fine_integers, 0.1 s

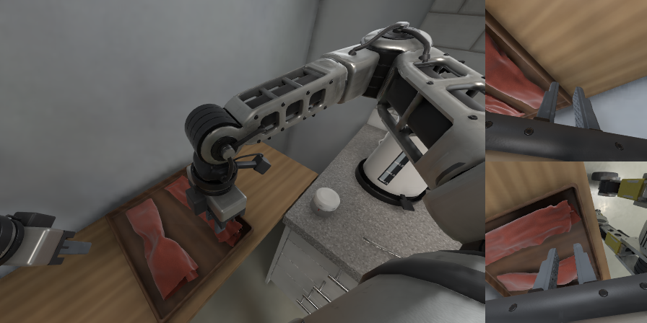R 298 -44 102, -2 11 -99, -96 -28 -1, 23. L 357 224 82, 27 -13 -95, 42 91 0, 23. Base. Head -22 45. Camera 115 -30 446, 66 -27 -71, -37 -93 0
29785,-4410,10203,-24480,18421,1218,2347,35651,22350,8200,6054,27760,-931,2312,0,0,0,-3844,7847

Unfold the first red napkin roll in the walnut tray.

28711,-4594,10193,-25835,16751,1114,2347,35903,22310,8403,4819,27889,-701,2312,6,0,0,-3832,7847
